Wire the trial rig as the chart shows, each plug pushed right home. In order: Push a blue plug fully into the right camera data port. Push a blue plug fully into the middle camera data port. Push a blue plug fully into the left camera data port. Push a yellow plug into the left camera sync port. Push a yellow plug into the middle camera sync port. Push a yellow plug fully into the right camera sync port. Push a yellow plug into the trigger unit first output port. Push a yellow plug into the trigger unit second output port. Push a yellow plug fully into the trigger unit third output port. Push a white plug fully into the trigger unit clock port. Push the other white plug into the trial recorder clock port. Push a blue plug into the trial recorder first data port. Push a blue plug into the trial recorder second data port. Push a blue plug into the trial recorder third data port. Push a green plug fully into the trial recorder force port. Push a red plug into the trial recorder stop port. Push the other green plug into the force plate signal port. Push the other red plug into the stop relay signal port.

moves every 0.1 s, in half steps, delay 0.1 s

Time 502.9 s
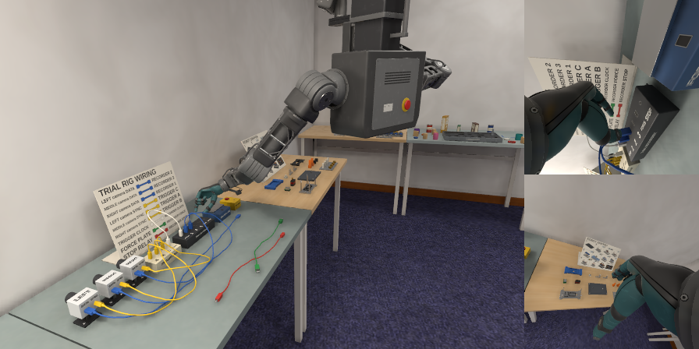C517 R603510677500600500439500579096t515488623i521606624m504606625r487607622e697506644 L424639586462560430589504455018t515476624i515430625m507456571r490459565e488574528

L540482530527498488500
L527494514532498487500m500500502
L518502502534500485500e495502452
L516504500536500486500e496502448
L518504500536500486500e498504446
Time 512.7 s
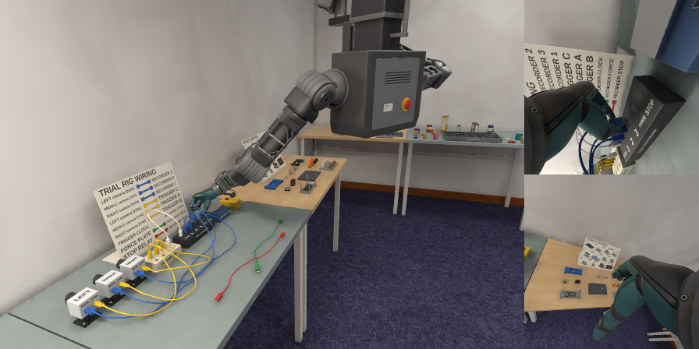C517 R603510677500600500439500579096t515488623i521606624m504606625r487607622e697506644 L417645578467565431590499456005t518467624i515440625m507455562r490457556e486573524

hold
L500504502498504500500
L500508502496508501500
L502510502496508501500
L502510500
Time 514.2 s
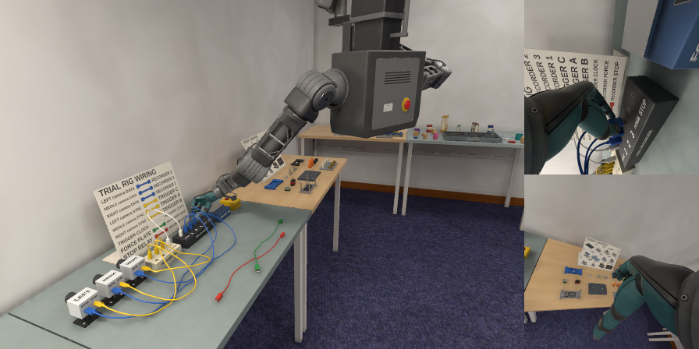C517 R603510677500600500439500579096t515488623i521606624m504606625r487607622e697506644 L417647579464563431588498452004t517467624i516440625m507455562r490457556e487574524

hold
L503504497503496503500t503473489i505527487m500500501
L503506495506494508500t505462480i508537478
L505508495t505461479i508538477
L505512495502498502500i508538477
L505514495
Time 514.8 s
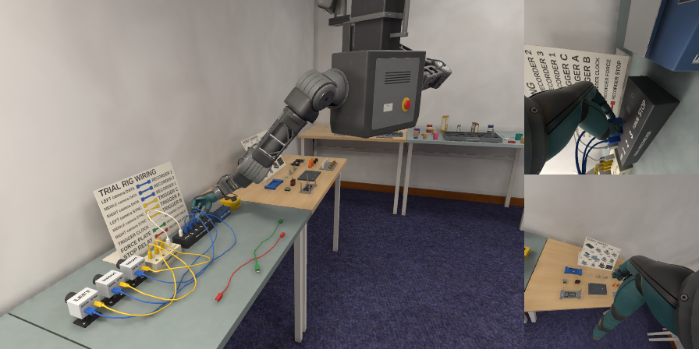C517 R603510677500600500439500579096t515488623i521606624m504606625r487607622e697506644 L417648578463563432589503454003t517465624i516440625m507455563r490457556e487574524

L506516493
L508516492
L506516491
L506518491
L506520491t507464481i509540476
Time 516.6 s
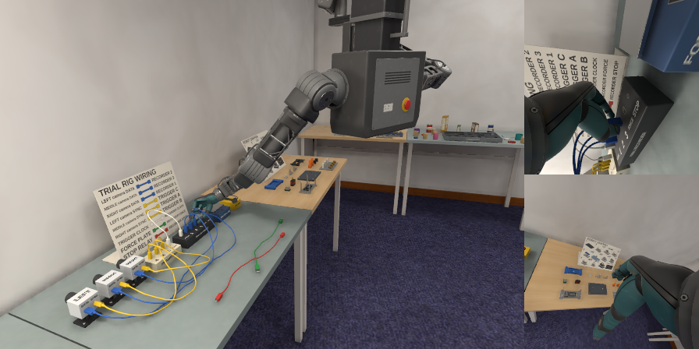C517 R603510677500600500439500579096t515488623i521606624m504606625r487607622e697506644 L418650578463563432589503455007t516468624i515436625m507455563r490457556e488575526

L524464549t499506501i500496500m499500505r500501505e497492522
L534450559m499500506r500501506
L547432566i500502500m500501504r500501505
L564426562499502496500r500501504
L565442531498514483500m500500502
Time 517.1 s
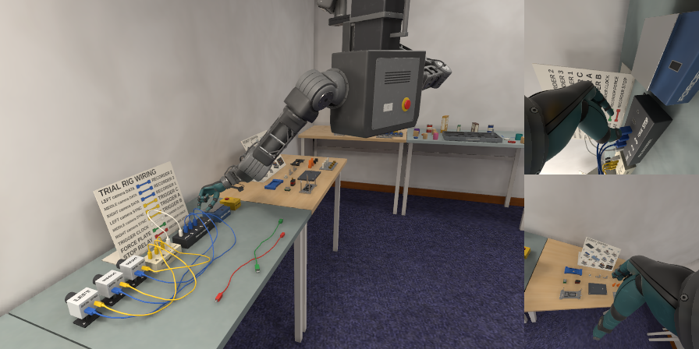C517 R603510677500600500439500579096t515488623i521606624m504606625r487607622e697506644 L427638592463564432589504454017t515475625i515430625m506455570r490459564e488574530

L557468494495528470500m500500502
L543492465492536463500m500500502
L534504459493538459500m500500502
L528510457495538460500e472478416
L527512453495538460500m500500501
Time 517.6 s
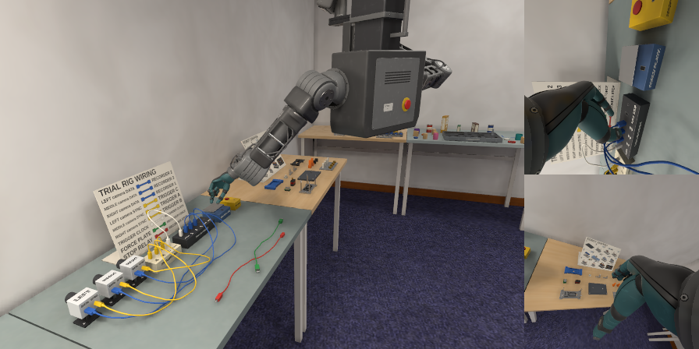C517 R603510677500600500439500579096t515488623i521606624m504606625r487607622e697506644 L439633589465571439572478434017t515475625i515431625m506456573r490460565e485573516

L528512451495540460500m500501501
L530510451495538460500
L530508447495538460500
L533506444495538460500
L536504441495538458500
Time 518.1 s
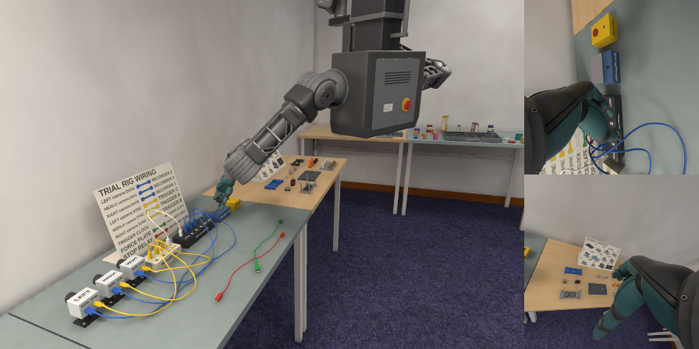C517 R603510677500600500439500579096t515488623i521606624m504606625r487607622e697506644 L447635576470579446534456417016t515475625i515431625m506457574r490460565e479565497

L537504437493538457500
L537502437493538459500
L537502437495538460500
L539504437495536460500
L537504437493536459500
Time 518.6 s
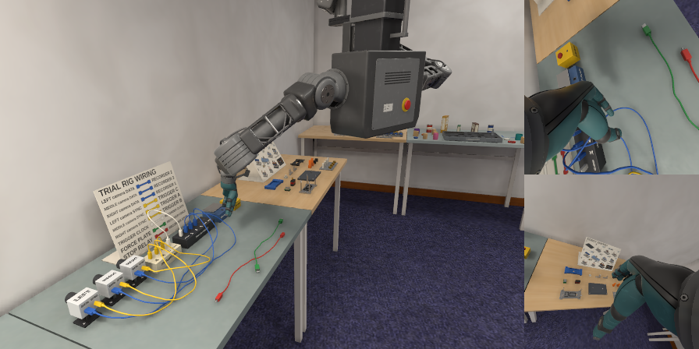C517 R603510677500600500439500579096t515488623i521606624m504606625r487607622e697506644 L458636561481584449488447416016t515475625i515431625m506457574r490460565e475552483

L537504437493538459500
L537504437493538457500
L535506436495538460500
L537506437493536459500
L537508439493536459500
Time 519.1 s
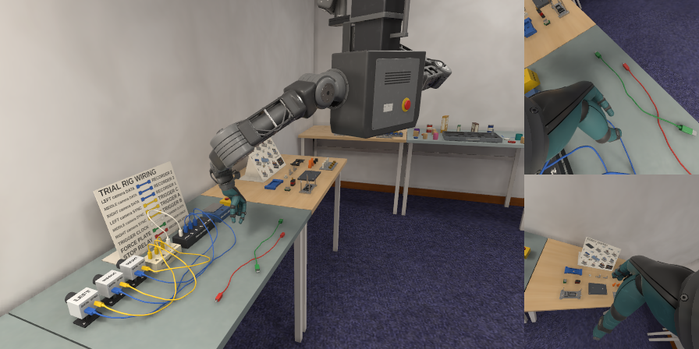C517 R603510677500600500439500579096t515488623i521606624m504606625r487607622e697506644 L468637545494586449444454431016t515475625i515431625m506457574r490460565e474545477

L536510441493538459500
L536514442493538459500
L535516444493538459500
L534518448495538460500
L532522450494538462500
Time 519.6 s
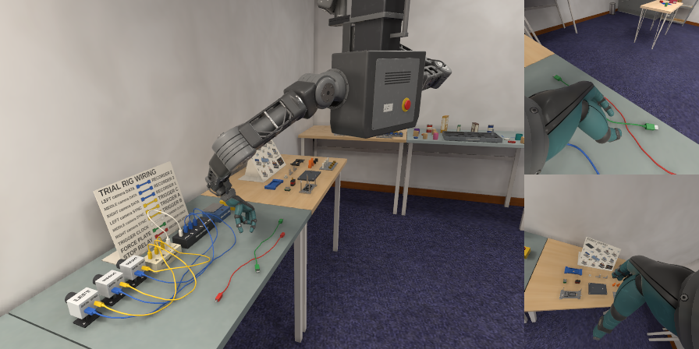C517 R603510677500600500439500579096t515488623i521606624m504606625r487607622e697506644 L478640530506582444413477457016t515475625i515431625m506457574r490460565e475548478

L530526451494536464500
L527530453493532468500
L518542459495524476500
L508550467495516485500
L499548477
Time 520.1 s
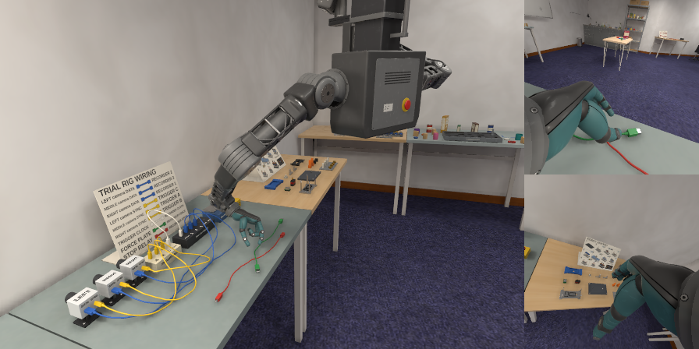C517 R603510677500600500439500579096t515488623i521606624m504606625r487607622e697506644 L484648518512577438402502483016t515475625i515431625m506457574r490460565e478556483

L497536487498502498500
L497520493
L498508498
hold
hold
hold
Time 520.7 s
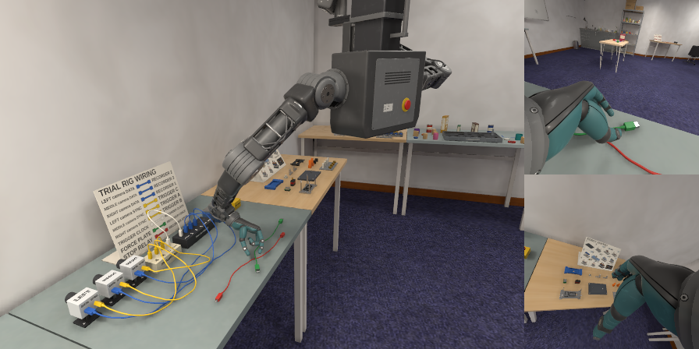C517 R603510677500600500439500579096t515488623i521606624m504606625r487607622e697506644 L484654515513576437401504485016t515475625i515431625m506457574r490460565e480561486

L502504490
L505510477
L508516465
L509522461
L508528467
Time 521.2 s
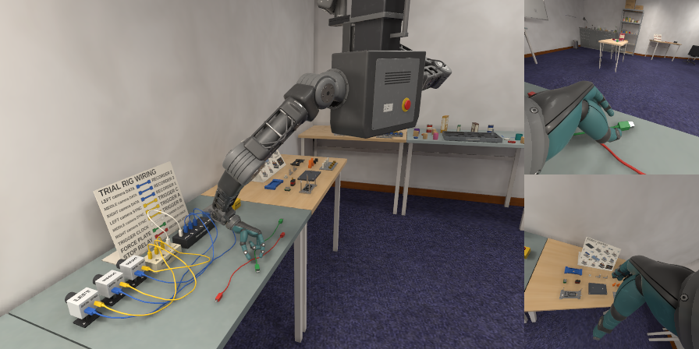C517 R603510677500600500439500579096t515488623i521606624m504606625r487607622e697506644 L485657510513576437401504485016t515475625i515431625m506457574r490460565e481561484

L506532475
L503530488
L501522494
L500512498
Lt498501500
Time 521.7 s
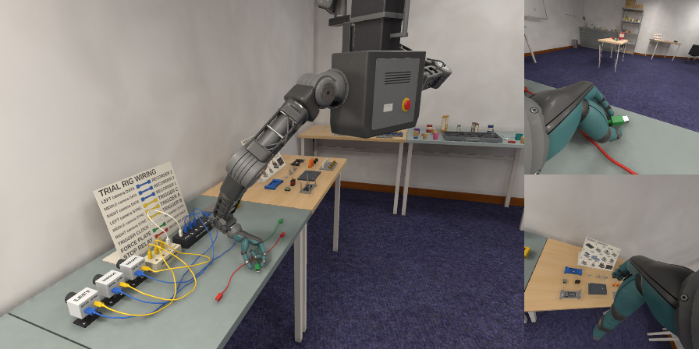C517 R602510677500600500439500579096t515488623i521606624m504606625r487607622e697506644 L485663506513576437401504485015t517474624i515431625m506457574r490460565e483563484

Lt497502500
Lt496502500
Lt495503500
hold
Lt494503500
Lt497497500i500503500
hold
Li500503500
Lt498497500i500504500
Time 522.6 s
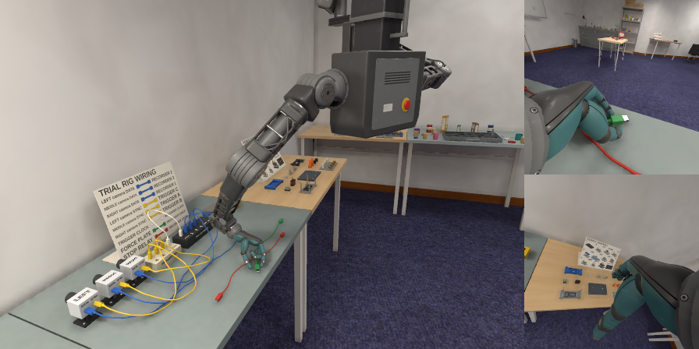C517 R602511677500600500439500579096t515488623i521606624m504606625r487607622e697506644 L485663506512576437401503485013t518473624i516433625m506457574r490460565e483563485

Lt497497500
Lt497496500i499504500
L505506497t497496500i500504500
Lt497495500i500504500
Lt497495500i500505500
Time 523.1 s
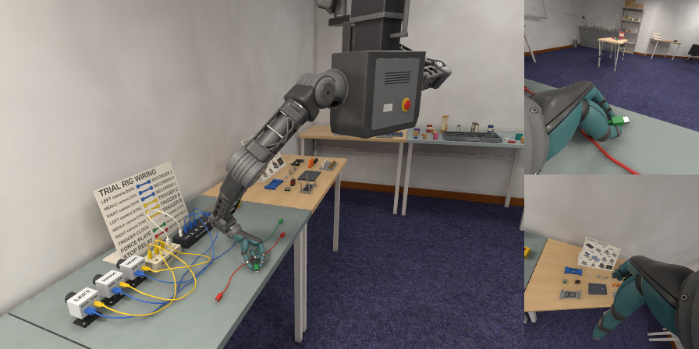C517 R602510677500600500439500579096t515488623i521606624m504606625r487607622e697506644 L485663506512576437401503485009t518471625i515437625m506457574r490460565e483563485

Lt497494500i500506500
Lt497494500i500506500
Lt497495499i500504499
Lt498488496i502511496m500500498r500500499
Lt499482493i503518493m500500497r500500497
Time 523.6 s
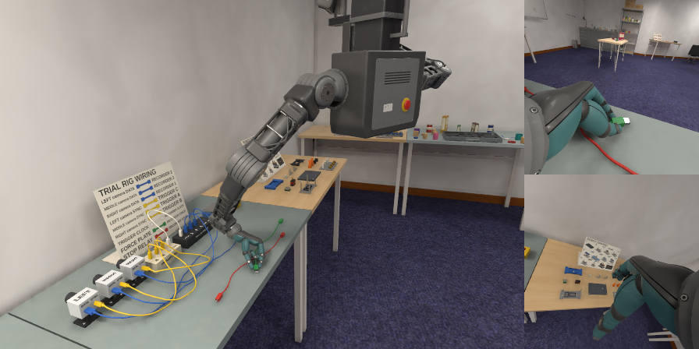C517 R602511677500600500439500579096t515488623i521606624m504606625r487607622e697506644 L485663506513576437401504485005t518468626i515440627m506457574r490460565e483563485

Lt499481493i504520492m500500497
Lt499480493i503520492m500500497r500500497
Lm500500497r500500497
Lm500500497
Lm500500497r500499497
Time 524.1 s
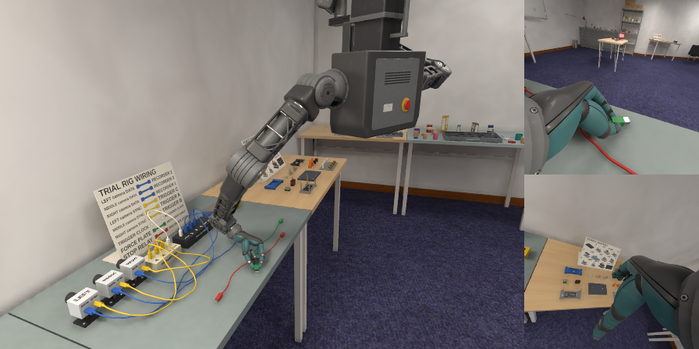C517 R602510677500600500439500579096t515488623i521606624m504606625r487607622e697506644 L486663506513576437401504485002t518466625i516441626m506456570r490459561e483563485

L502504500
L504488499m500500497r500499497
L506470499502500502500
L502444502501496506500t500483495i503517494m500500497r500499498
L494430509502490511500t499489496i502512496
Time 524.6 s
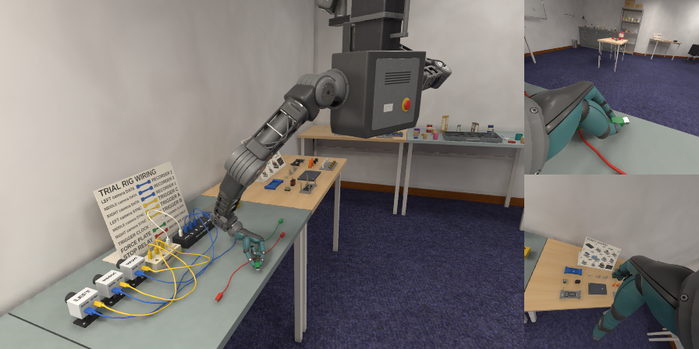C517 R603510677500600500439500579096t515488623i521606624m504606625r487607622e697506644 L487659506512577437401503485002t517466625i516441626m506456565r490458557e482561482

L485422519502480519500t499490497i502511497m500499498r500499499e470422460
L479424528502472525500t499488496i502513496
L474428533504468530500t500485496i502515495
L472434535505468530500t501484495i503517494
L472436535505468530500t501482494i503519493
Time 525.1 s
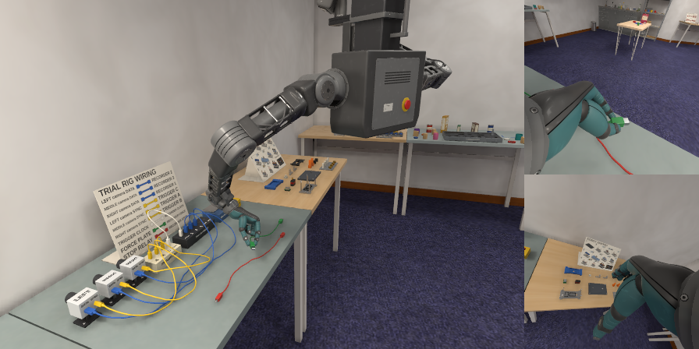C517 R603510677500600500439500579096t515488623i521606624m504606625r487607622e697506644 L482641512509580441408484465003t517466625i516441626m507455563r490457556e475542473

L470438534505466530500t501484495i503517494
L469442536504466530500t501490497i502511496
L469448538504466530500i502510497
L468456540505468530500
L466462541505468532500t500490497
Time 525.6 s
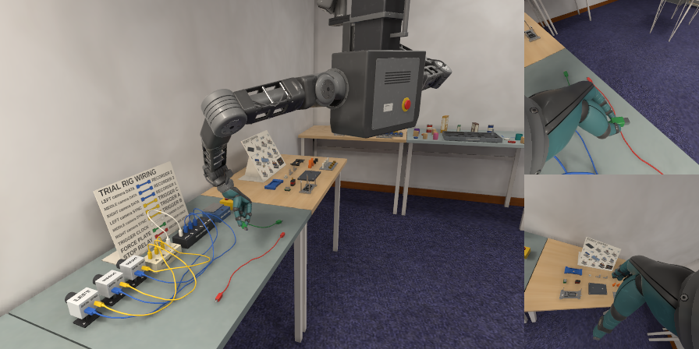C517 R603510677500600500439500579096t515488623i521606624m504606625r487607622e697506644 L474626521503584446429463440004t517467625i516440626m507455563r490457556e470521470

L464472543505468532500
L463482547505468532500
L460492548505468530500
L460498550505466530500
L458500550503466531500
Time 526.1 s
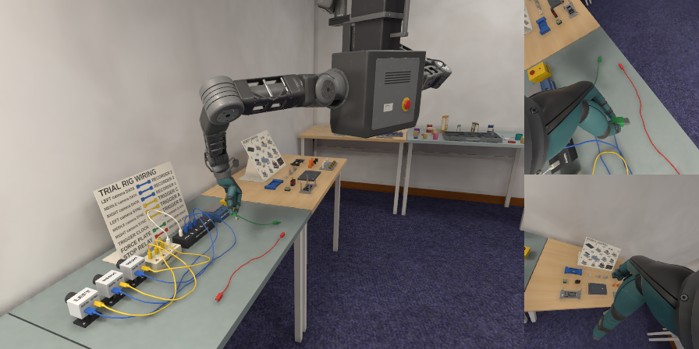C517 R603510677500600500439500579096t515488623i521606624m504606625r487607622e697506644 L464621532494586449461451422004t517466625i516440626m507455563r490457556e469513470

L458500550503468531500t501490497i501512496
L458500550505468532500t502488496i502514495
L458500550505468532500t502486495i502515494
L460500550505468532500t502484495i503517494
L460500550503466531500t501481494i503518494
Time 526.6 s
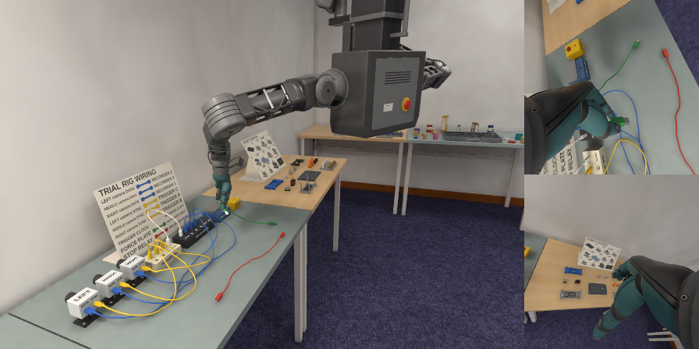C517 R603510677500600500439500579096t515488623i521606624m504606625r487607622e697506644 L453621545486585449499448415004t518467625i516441626m507455563r490457556e470523471

L458500550503466531500t501480493i503519493
L458502550503468531500
L458502550503468533500i504520492
L460504550503468533500
L460506550505468532500
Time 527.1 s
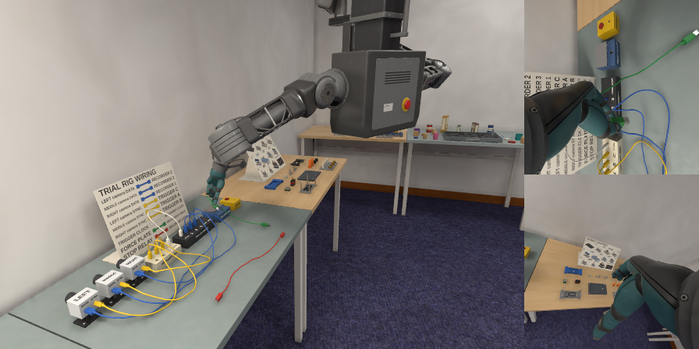C517 R603510677500600500439500579096t515488623i521606624m504606625r487607622e697506644 L442621558478581446537456418003t518466625i517441626m507455563r490457556e472542477

L460510548503468531500
L461516546503468531500
L463522545503468531500
L464526543503468531500
L466530541503468533500
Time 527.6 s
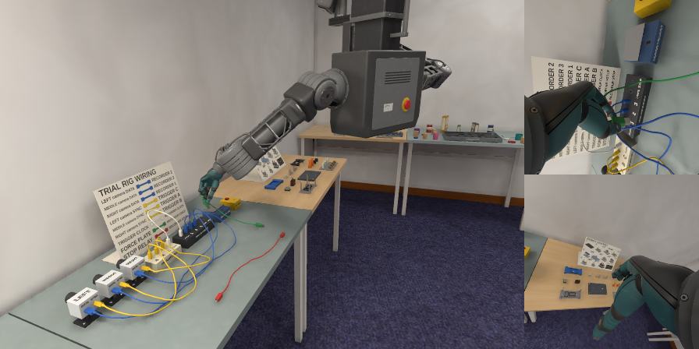C517 R603510677500600500439500579096t515488623i521606624m504606625r487607622e697506644 L432624571472577442569474432003t518466625i519441626m506455563r490457556e476559492

L465534543503468533500
L466536541501468531500t503481493
L466540540502470529500
L471544537502472527500t499480493i501521492
L479552528501480521500
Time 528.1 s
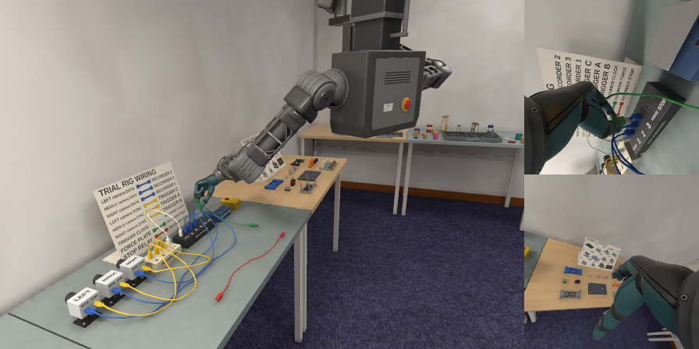C517 R603510677500600500439500579096t515488623i521606624m504606625r487607622e697506644 L422632581470570436589497454003t519466625i519441626m506455563r490457556e482570514

L488558518501486515500
L492552506
L498540502
L498520498
Lt501485495i499516494
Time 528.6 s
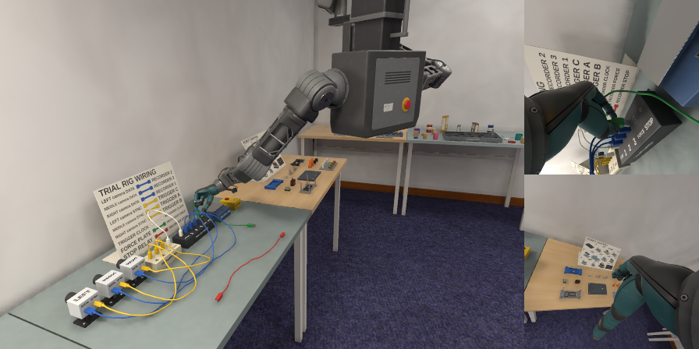C517 R603510677500600500439500579096t515488623i521606624m504606625r487607622e697506644 L420643585469568434593505462003t515466624i519441627m506455563r490457556e487573529

L500502498t501490497i499511496
hold
hold
hold
L503500503505502507500
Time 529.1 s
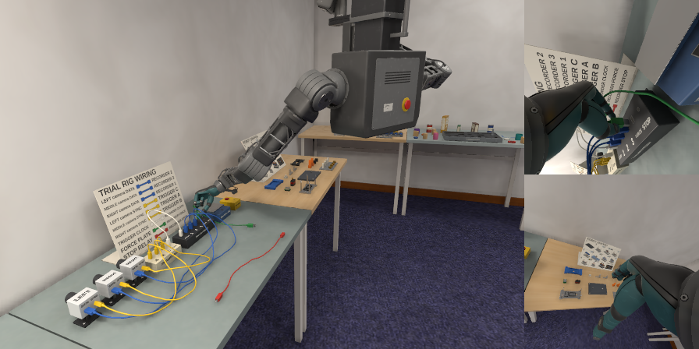C517 R603510677500600500439500579096t515488623i521606624m504606625r487607622e697506644 L420644585469568434592505462004t515466625i516440626m506455563r490457556e487573529

L505502503509504514500
L507504504510504519500
L506506501511504517500
L503508503
L502512500
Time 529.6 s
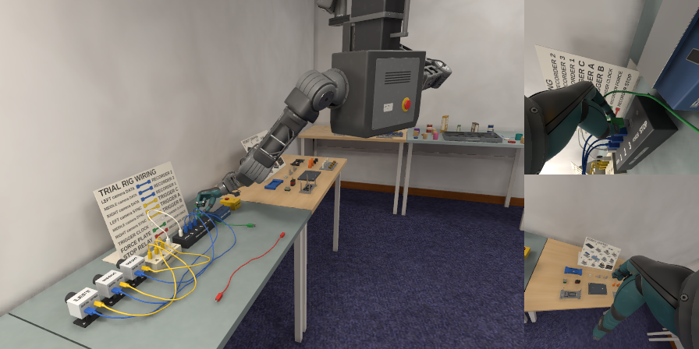C517 R603510677500600500439500579096t515488623i521606624m504606625r487607622e697506644 L421644586459569440590519460004t515466625i516440626m506455563r490457556e489575527

L500514500500500502500
L500512502
hold
Lt501489497i501513496
L500504498t502487496i502515495
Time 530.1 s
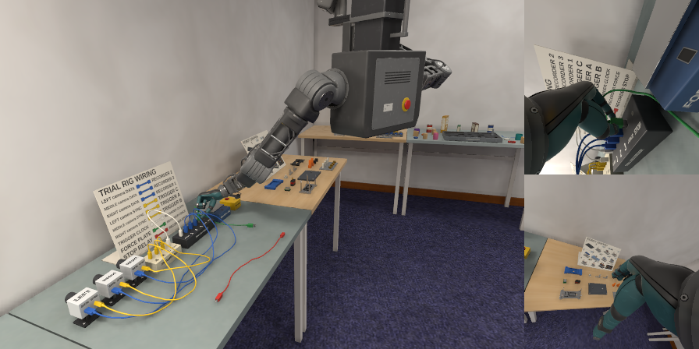C517 R603510677500600500439500579096t515488623i521606624m504606625r487607622e697506644 L421647586458568440589520460003t514466624i516440626m506455563r490457556e490575528

Lt502485495i502516494
Lt503483495i503518494
Lt503481494i503520493
Lt504479493i504521492
Lt504480493i504522491
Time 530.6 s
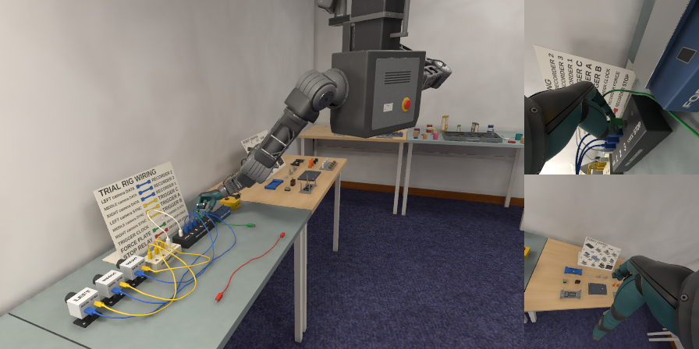C517 R603510677500600500439500579096t515488623i521606624m504606625r487607622e697506644 L421647586458568440589520460003t513466624i515440626m507455563r490457556e490575528

hold
hold
L503504497501498504500t505470487i506531485
L505506497502496509500t507459478i509541475
L507510495503496507500t508458477i509542474
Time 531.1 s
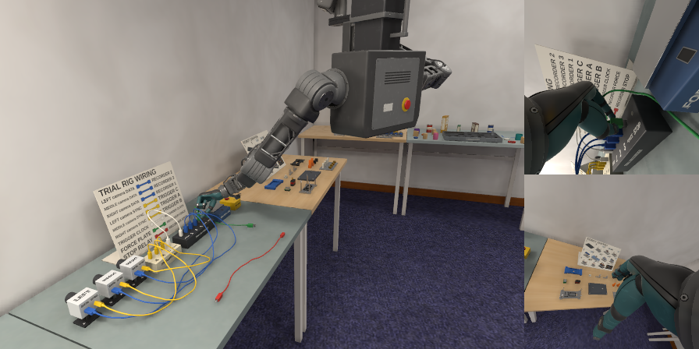C517 R602510677500600500439500579096t515488623i521606624m504606625r487607622e697506644 L421647586457568440589522461002t513465624i516441626m507455563r490457556e490576528

L507514495
L506516493i509543473
L506518493
L506516493t509462479i510545472
L506518493
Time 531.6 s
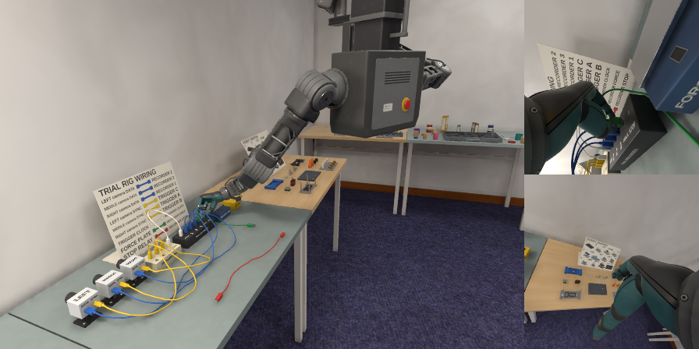C517 R602510677500600500439500579096t515488623i521606624m504606625r487607622e697506644 L421649586456567441589525462000t511461623i515438627m507455563r490457556e491576529

L508518494
L508518494t511465481i511547471
L506518491
L506520491
hold
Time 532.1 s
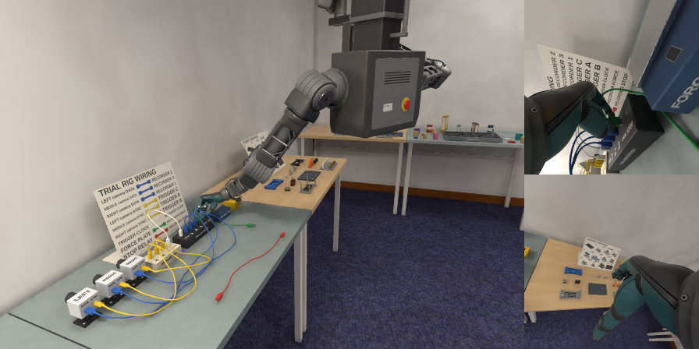C517 R602510677500600500439500579096t515488623i521606624m504606625r487607622e697506644 L421649586456567441589525462000t510460622i515437626m507455563r490457556e492576530

Lt510464479i510546473
hold
hold
Lt512466481i510547473
hold
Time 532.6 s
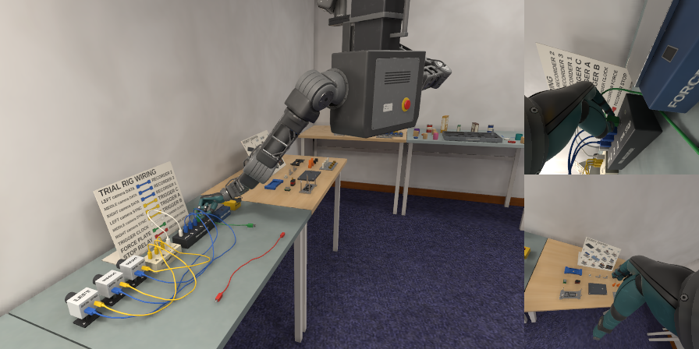C517 R602510677500600500439500579096t515488623i521606624m504606625r487607622e697506644 L422650586456567441589525462000t508458621i515435627m507455563r490457556e492577530

hold
L503506497500500498500t506482493i504527491
L500500500500500500500t499500500i500501500
L500500500t500502500i500498500
L500500500t500503499i500496499
L496492499500500500500t502507500i500497499m500500502r500501502
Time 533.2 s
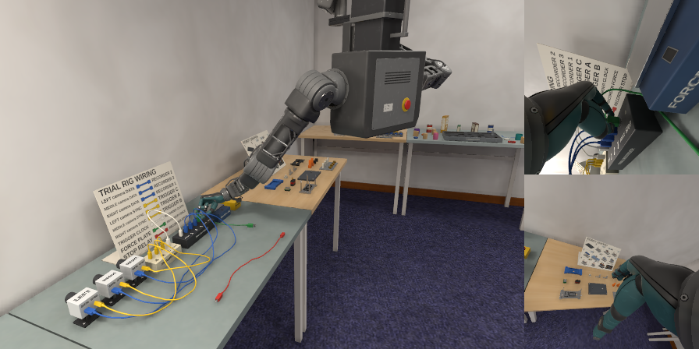C517 R603510677500600500439500579096t515488623i521606624m504606625r487607622e697506644 L422650586456567441589526462001t507461622i514433627m507455563r490457556e492577531

L494486499t505510502i500499499m500503504r500501505
L495480497t506508502i500503499m500501507r500501505e487492487
L495480497m500500504r500501506e485492486
L492480498i500504500m500500503r500501505
L496488499t501500501m500500502r500501504
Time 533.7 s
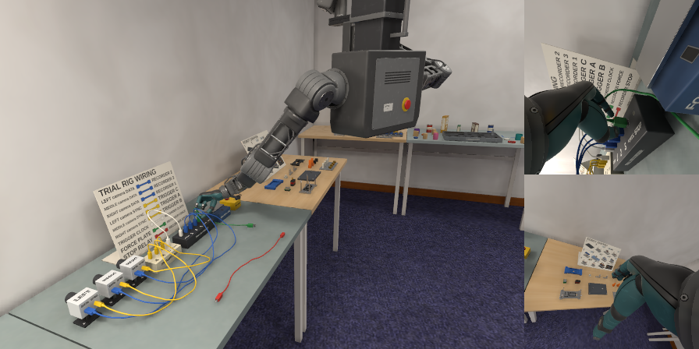C517 R603511677500600500439500579096t515488623i521606624m504606625r487607622e697506644 L420646585456567441589526462010t514470623i515434625m507457569r490459563e490575528

L498492500t501500501
Lm500500502
Lm500500502r500500501
Lm500500502
Lm500500502
hold
Lm499499502
Lt500495500i501506500
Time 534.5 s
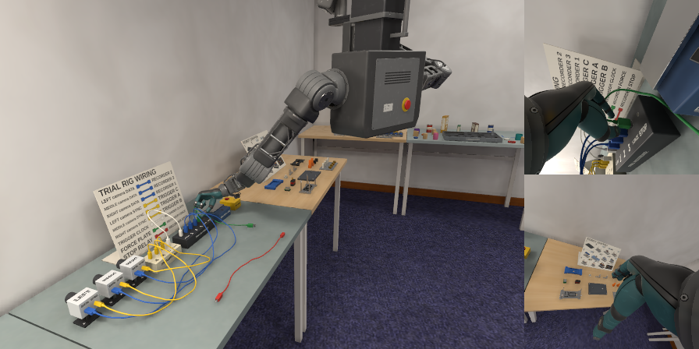C517 R603510677500600500439500579096t515488623i521606624m504606625r487607622e697506644 L420644585456567441589526463009t515470624i515436626m507457573r490460566e489575527

L498500500
Lt500495500i501507500
Li500507500
Lt501500500i500506500
L498502498i501506499
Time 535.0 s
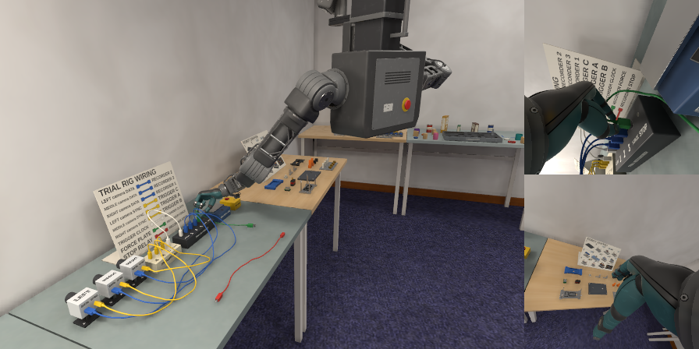C517 R603510677500600500439500579096t515488623i521606624m504606625r487607622e697506644 L420644585456567441589526462002t514467625i516443627m506456574r490459566e489575527

L503504497t501491498i502509497m500500499r500500499
L507508495t501487497i502511496m501500497r500500497
L512512494t501485496i502512495
L512516494t503486496i502514495m500500497r500500497
L512520492t504486495i503515494m500500497r500500497
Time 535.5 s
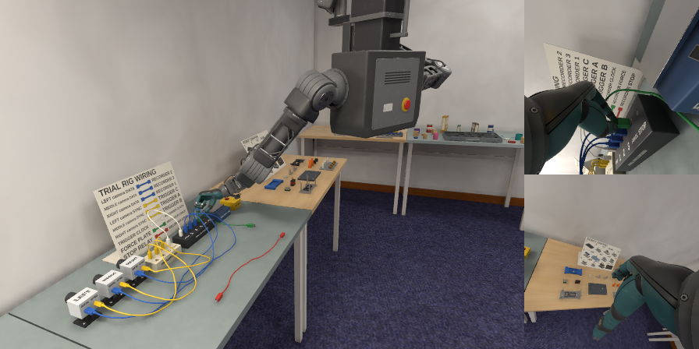C517 R602510677500600500439500579096t515488623i521606624m504606625r487607622e697506644 L421645585455567441589526463000t512462624i516446626m507456572r490459563e489575527

L512522492t504486495i503518493m500500497
L512526491t505484494i503520491m500500497r500500497
L514526491t505484494i503522491m500500497r500499497
L512520492m500500497
Lm500500497r500499497
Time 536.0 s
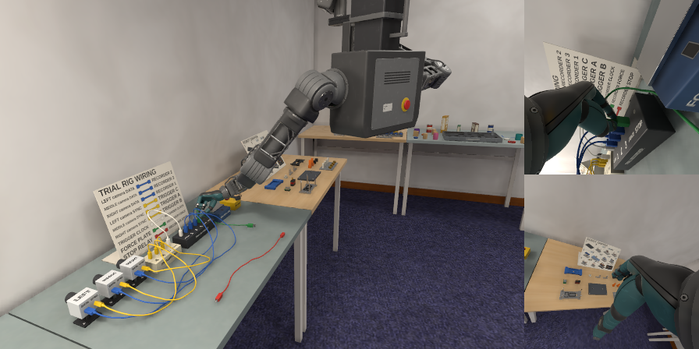C517 R602510677500600500439500579096t515488623i521606624m504606625r487607622e697506644 L421646585455567441589527463000t513459623i519444627m506456567r490459559e490576527

L512518494
L505510497m500499498r500499498
L502504500
L500500502
L499498504
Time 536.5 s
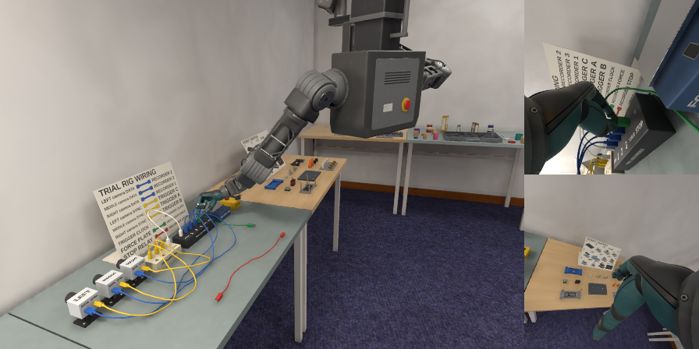C517 R602511677500600500439500579096t515488623i521606624m504606625r487607622e697506644 L421646585455567441589526463000t513459623i519445627m506455564r490457556e490576527

hold
hold
hold
Lt503486495i501519492
L500500500t502497498i499508496m500501504r500501504
Lt502509500i499492499m500502508r500502508
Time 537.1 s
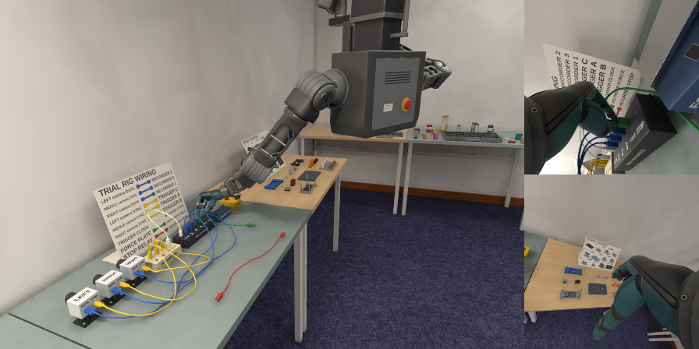C517 R603510677500600500439500579096t515488623i521606624m504606625r487607622e697506644 L421646585456567441589526463000t513460623i518446626m506455564r490457556e489575527

L502496500500500502500t502513501i499486500m500501509r500501507
L511488513t502513501i498484499r500501506
L520478527i499491500
L528460539t500503500m500500502
L533446544
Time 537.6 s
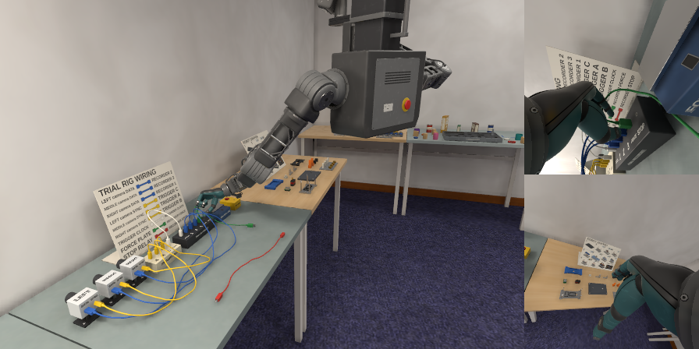C517 R603510677500600500439500579096t515488623i521606624m504606625r487607622e697506644 L423643587455567441589526462015t515475624i515432625m506457573r490460565e490576528

L544436543t500499500i500501500
L552428534
L546418523
L534412512e481488485
L517414506
